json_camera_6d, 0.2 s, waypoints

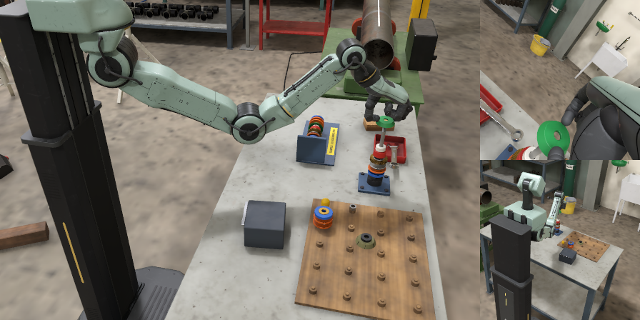R 437 -113 1329, 7 80 59, 100 -2 -9, 22, tips 22 28 129, 22 84 131, 8 53 76, -14 52 68. Base. Camera 894, -2 -83 -56
{"arm": {"position": [0.437, -0.113, 1.329], "rotation": [0.055, -0.597, 0.801, 0.996, -0.022, -0.086], "gripper": 0.022, "thumb": [0.022, 0.028, 0.129], "index": [0.022, 0.084, 0.131], "middle": [0.008, 0.053, 0.076], "ring": [-0.014, 0.052, 0.068]}, "base": [0.000, 0.000, 0.000]}

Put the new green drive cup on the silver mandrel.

{"arm": {"position": [0.437, -0.108, 1.332], "rotation": [0.056, -0.574, 0.817, 0.996, -0.024, -0.085], "gripper": 0.007, "thumb": [0.023, 0.035, 0.127], "index": [0.024, 0.077, 0.128], "middle": [0.008, 0.053, 0.076], "ring": [-0.014, 0.052, 0.068]}, "base": [0.000, 0.000, 0.000]}
